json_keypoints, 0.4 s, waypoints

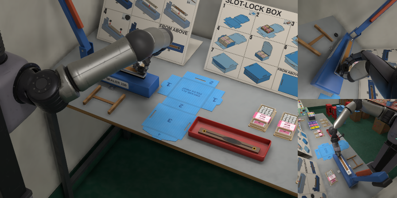R 542 -170 97, 0 0 -100, 20 98 0, 18, tips 12 24 104, 20 55 105, 5 55 105, -9 36 47. Camera -685 -938 1239, 64 38 -67, 49 -87 -3
{"arm": {"points": [541.6, -170.4, 217.2, 538.0, -188.9, 97.1, 545.6, -151.5, 97.2], "thumb": [12.1, 23.9, 103.9], "index": [19.8, 54.7, 104.7], "middle": [4.9, 54.7, 104.7], "ring": [-8.5, 35.8, 46.7]}}

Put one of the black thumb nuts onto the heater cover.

{"arm": {"points": [541.4, -170.9, 215.4, 536.7, -181.0, 95.4, 546.3, -160.1, 95.5], "thumb": [15.1, 44.7, 97.0], "index": [17.8, 44.7, 101.7], "middle": [4.9, 46.6, 101.7], "ring": [-8.5, 35.8, 46.6]}}
